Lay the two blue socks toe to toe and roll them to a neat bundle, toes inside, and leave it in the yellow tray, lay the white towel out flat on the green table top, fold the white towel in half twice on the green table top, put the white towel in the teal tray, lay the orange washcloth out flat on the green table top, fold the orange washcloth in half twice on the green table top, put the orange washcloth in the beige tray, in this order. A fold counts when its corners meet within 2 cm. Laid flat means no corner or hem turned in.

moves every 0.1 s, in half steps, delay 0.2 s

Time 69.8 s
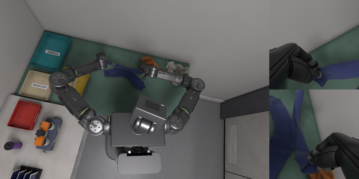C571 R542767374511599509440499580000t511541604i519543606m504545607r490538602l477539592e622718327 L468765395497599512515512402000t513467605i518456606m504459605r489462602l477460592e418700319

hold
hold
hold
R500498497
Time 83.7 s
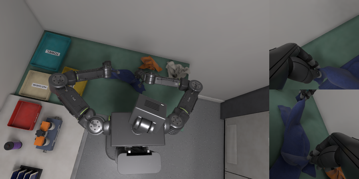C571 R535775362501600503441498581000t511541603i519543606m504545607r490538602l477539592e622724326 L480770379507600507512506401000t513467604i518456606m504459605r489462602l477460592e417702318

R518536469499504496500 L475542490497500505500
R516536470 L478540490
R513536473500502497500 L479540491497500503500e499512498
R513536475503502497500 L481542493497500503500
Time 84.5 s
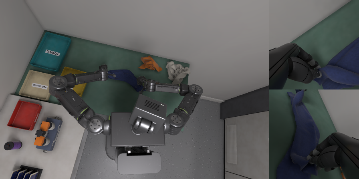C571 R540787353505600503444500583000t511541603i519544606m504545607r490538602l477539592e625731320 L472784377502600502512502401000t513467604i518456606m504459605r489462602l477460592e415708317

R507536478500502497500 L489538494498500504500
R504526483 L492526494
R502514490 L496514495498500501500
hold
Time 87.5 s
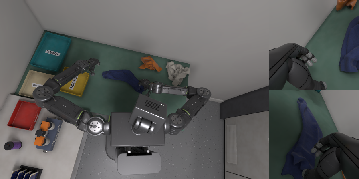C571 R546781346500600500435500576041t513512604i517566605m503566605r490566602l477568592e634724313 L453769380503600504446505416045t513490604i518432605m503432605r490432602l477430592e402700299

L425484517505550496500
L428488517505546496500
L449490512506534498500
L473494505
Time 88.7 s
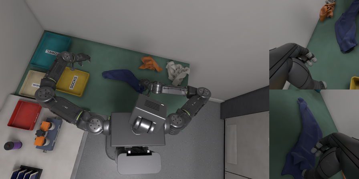C571 R546781346500600500435500576041t513512604i517566605m503566605r490566602l477568592e634724313 L435765384508600505417509445045t513490604i518432605m503432605r490432602l477430592e403706300

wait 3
R497518497501498502500
R495538497503496503500
R492552497503496503500
R492556497504496505500
R492558497505496503500
R490554498505496503500
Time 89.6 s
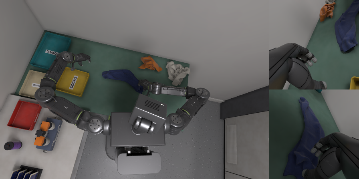C571 R545786346499600501434499575041t513512604i517566605m503566605r490566602l477568592e634727313 L435765384508600505417509445045t513490604i518432605m503432605r490432602l477430592e403706300

R493538498
R496522498
hold
hold
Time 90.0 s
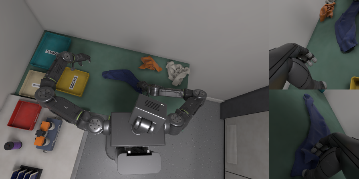C571 R543794346497600503432496573041t513512604i517566605m503566605r490566602l477568592e632732312 L435765384508600505417509445045t513490604i518432605m503432605r490432602l477430592e403706300

hold
Rt500503500i500498500m500497500r500497500l500497500
Rt500505500i500495500m500495500r500495500l500495500
Rt500505500l500495500
Rt500505500i500496500m500495500r500495500l500495500
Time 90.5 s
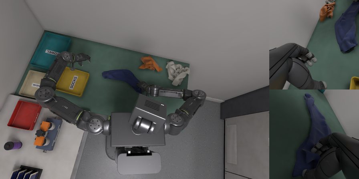C571 R543795346497600504432495573039t513513604i517565605m503565605r490565602l477567592e632732312 L435765384508600505417509445045t513490604i518432605m503432605r490432602l477430592e403706300

Rt500504500i500496500m500495500r500495500l500495500
Rt500504500i500496500m500495500r500495500l500495500 L503496497
Rt500504500i500496500m500495500r500495500l500495500
Rt500504500i500496500m500495500r500495500l500495500
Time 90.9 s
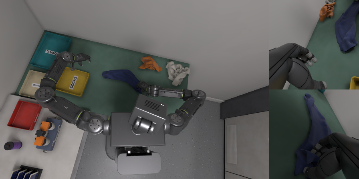C571 R543795346497600504432495573028t513519605i517559605m503559605r490558602l477560592e632733312 L435765384508600505417509445045t513490604i518432605m503432605r490432602l477430592e403706300

Rt500505500i500496500m500495500r500495500l500495500 L502498499
Rt500505500i500496500m500495500r500495500l500495500
Rt500505500i500496500m500495500r500495500l500495500
R503502497500500500500t500505500i500496500m500495500r500495500l500495500
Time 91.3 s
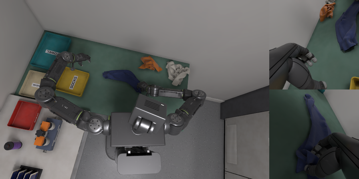C571 R543795346497600504432495573018t513523605i517555605m503554605r490552602l476554592e632733312 L435765384508600505417509445045t513490604i518432605m503432605r490432602l477430592e403706300

Rt500505500i500496500m500495500r500495500l500495500
Rt500505500i500496500m500495500r500495500l501495500
Rt499506499i500496500m500495500r500495500l501495500
R503504497t499506499i500496500m500495500r500495500l500495500
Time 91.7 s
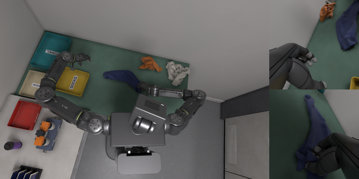C571 R543795346497600504432495573008t513528605i517550605m503548605r490546602l476548592e632733312 L435765384508600505417509445045t513490604i518432605m503432605r490432602l477430592e403706300

Rt499507499i501496500m500495500r500495500l500495500
Ri501495500m501500500r500496500l500496500
Rt500503499i500494500m500501500
R503506497i500494499
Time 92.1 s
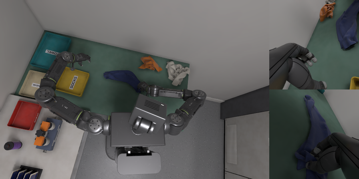C571 R543795346497600504432495573004t513530606i518547606m503545606r490541603l477542592e632732312 L435765384508600505417509445045t513490604i518432605m503432605r490432602l477430592e403706300

Rt500513496i499494498m500497499
Rt503530487i498486493m501492496
Rt506543475i498479488m501489494
Rt507545470i499476486m501488493
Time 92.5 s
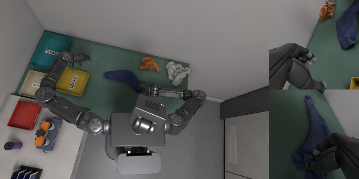C571 R543795346497600504432495573002t513530605i518544606m503545605r490539603l477540592e632732312 L435765384508600505417509445045t513490604i518432605m503432605r490432602l477430592e403706300

L502498499
hold
hold
R498496501489500491500
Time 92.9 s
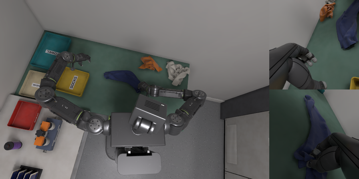C571 R543795346497600504432495573000t513532605i517545606m501545605r490539603l477540592e632732312 L435765384508600505417509445045t513490604i518432605m503432605r490432602l477430592e403706300

R497488503479500481500
R495480504472500474500
R495476504470500471500
R496474501468500469500
R494478500468500469500
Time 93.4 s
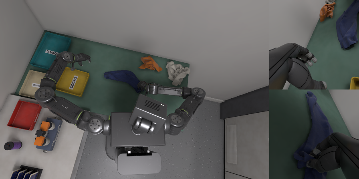C571 R543794346504600495432506573000t513532605i518546606m501545605r490539603l477540592e629730316 L435765384508600505417509445045t513490604i518432605m503432605r490432602l477430592e403706300

R493482501465498469500m503488494
R493488504464498468500e433462560
R492492507463498466500e426448564
R494494508463500463500e417438563
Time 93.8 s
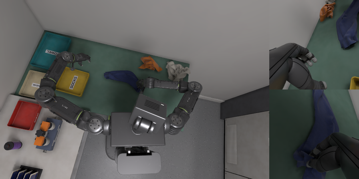C571 R543791346520595478435530570000t513532605i518545606m503545605r490539603l477540592e622726325 L435765384508600505417509445045t513490604i518432605m503432605r490432602l477430592e403706300

R492494509463500463500e410436558
R492494509464500465500e404440551
R492496512464500465500e400446544
R492496512463500466500e392454537
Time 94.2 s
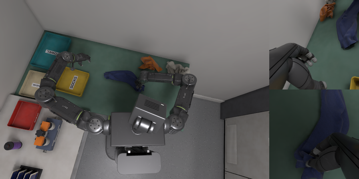C571 R542789347538583459443556560000t515532605i518545606m508545605r490539603l477540592e609717335 L435765384508600505417509445045t513490604i518432605m503432605r490432602l477430592e403706300

R490498513463500466500e389464530
R489498512463500466500e385476523
R489500512464500465500e378484515 Le502494506
R488500510464500465500e361476506
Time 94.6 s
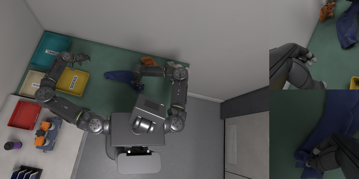C571 R541788348552564444456577546000t515532605i518545606m507545605r490539603l477540592e593709341 L435765384508600505417509445045t513490604i518432605m503432605r490432602l477430592e403706300

R488502510463500466500e330470493 Le501496507
R489500512471500472500e340474482
hold
R495494507
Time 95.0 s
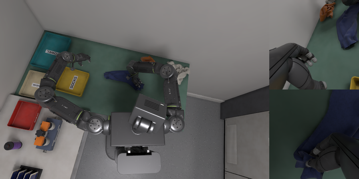C571 R540788349563539432473592527000t515532605i518545606m507545605r490539603l477540592e572706343 L435765384508600505417509445045t513490604i518432605m503432605r490432602l477430592e403705300

hold
hold
hold
hold
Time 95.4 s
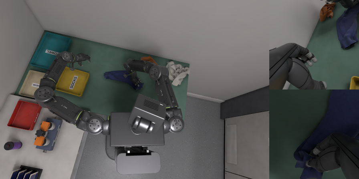C571 R539787351565529430479596521000t515533605i518545606m507545605r490539603l477540592e559703341 L435765384508600505417509445045t513490604i518432605m503432605r490432602l477430592e403705300

R494502502504500502500
R489504509507500505500
R485506516509500508500
R483508517509500508500e501518502
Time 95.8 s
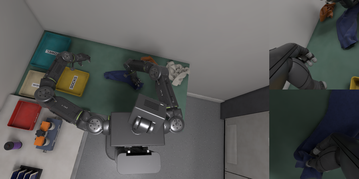C571 R538788351565530430479595521000t515533605i518545606m507545605r490539603l477540592e559703341 L435765384508600505417509445045t513490604i518432605m503432605r490432602l477430592e403705300

R482508518511500509500
R483508517511502509500
R484506519511500509500e506516500 Le501500504
R486506517511500509500
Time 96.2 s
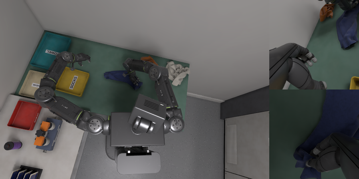C571 R535789354564536431476593526000t515533605i518545606m507545605r490539603l477540592e559705341 L435765384508600505417509445045t513490604i518432605m503432605r490432602l477430592e403705300

hold
R497504505
hold
hold
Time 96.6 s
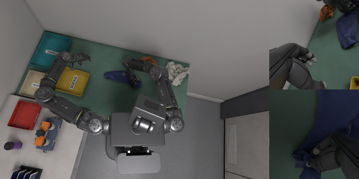C571 R533790357562542434471591531000t515533605i518545606m507545605r490539603l477540592e559706342 L435765384508600505417509445045t513490604i518432605m503432605r490432602l477430592e403705300

hold
Rt505542472
Rt502529484i498486493m497495497r499507501l497507501
Rt499500498i500508500m496511501r498522501l497521502
Rt499477500i501522500m497523501r499528500l499529500
R502498499t500472500i502521500m499521500r500520499
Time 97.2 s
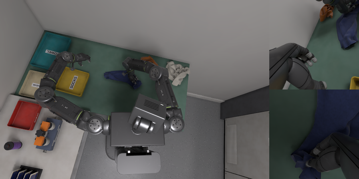C571 R532791357561543434471590532000t514533605i517545606m507545605r489540603l476541592e560706342 L435765384508600505417509445045t513490604i518432605m503432605r490432602l477430592e403705300

Ri502520499m499520500r502511499l502512498
Rt500490499i501511499m498524499r502513499l502506499
Rt500498500i501510499m498525499r502514499
Ri501510500m498526499r501513498
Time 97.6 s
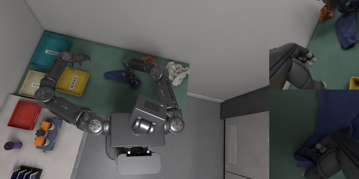C571 R532790357561544434471590533038t513510605i517564605m504557604r489562602l475569592e560705342 L435764384508600506417510445045t513490604i518432605m503432605r490432602l477430592e403705300

R502512499t500501500i501509500m498526499r501513499
Ri501509500m498527499r501512499
R502514499494500500500m497527499r501512499
Ri501509499m497528498r501512499
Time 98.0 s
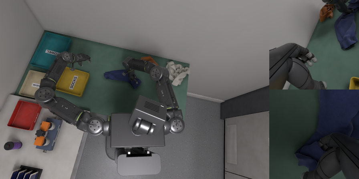C571 R532789357561545435470589534045t513507605i518569605m504562603r490568601l477573592e560705342 L435764384508600506417510445045t513490604i518432605m503432605r490432602l477430592e403705300

Rm497530498
R500514500496500501500m497530498r501512500
R497512505501500504500i501509500m497531498
R492508509505498509500m497532497e513506502
R489500515510498512500m497531497
R487492516514498517500m497530497e529490506
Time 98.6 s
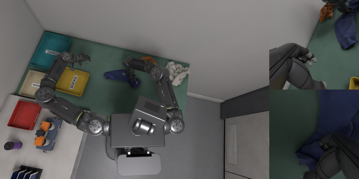C571 R532789357560546435470589535047t513508604i517571605m503566604r490571602l477573592e560704342 L435764384508600506417510445045t513490604i518432605m503432605r490432602l477430592e403705300

R491480511520500523500m497528497e551470507
R495470504526500528500i501503500r500504499e573458506
R500460497530500532500i501499500m499518497r500498500e586450502
R502452493534500534500i500494501m500508499r499492501e595452497
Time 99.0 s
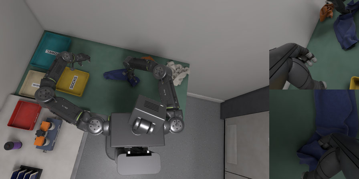C571 R530787360556556440462583542057t513508604i518577605m502579605r490580602l477573592e565701343 L435765384508600505417509445045t513490604i518432605m503432605r490432602l477430592e403706300

R503450492536500535500i499493500m501499501r499491501e597458493
R503454492536500535500i499495500m502483503e593468489
R506464492536500535500m502479502
R509474489536500535500i500499500m502481501
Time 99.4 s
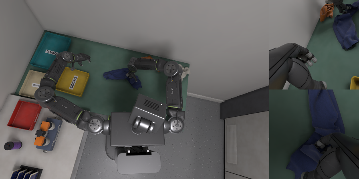C571 R529782361545575452449566556063t513508604i518573605m501594603r490574602l477573592e580693342 L435765384508600505417509445045t513490604i518432605m503432605r490432602l477430592e403706300

R514482483536500535500e581484481
R519486479536500535500e588502480
R520488475536498535500
R523490472536498535500
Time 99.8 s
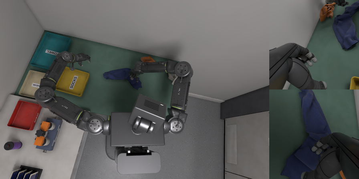C571 R530778360529591470439542567051t513508604i518571605m504572605r489571602l477573592e593688339 L435765384508600505417509445045t513490604i518432605m503432605r490432602l477430592e403706300

R525492468536498535500
R525494468533500532500
R519494476524500524500
R510496487515500514500
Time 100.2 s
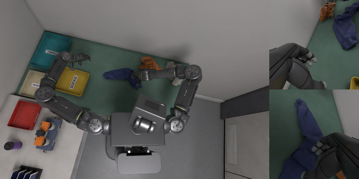C571 R533776357511599489433516572050t513508604i518571605m504571605r489571602l477573592e608691335 L435765384508600505417509445045t513490604i518432605m503432605r490432602l477430592e403705300

hold
hold
hold
R503500497
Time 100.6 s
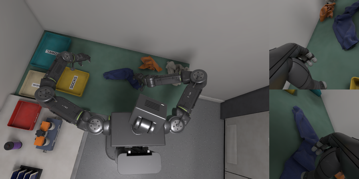C571 R534776355501600499432501573050t513508604i518571605m504571605r489571602l477573592e617696332 L435765384508600505417509445045t513490604i518432605m503432605r490432602l477430592e403705300

R505504496t500503500i500497500m500497500r500497500l500498500
R510524494500504500500t500508500i500491500m500492500r500492500l500492500
R515548490498508501500t500512500i500488500m500488500r500488500l500489500
R521564487500512503500t500511500i500489500m500489500r500489500l500490500
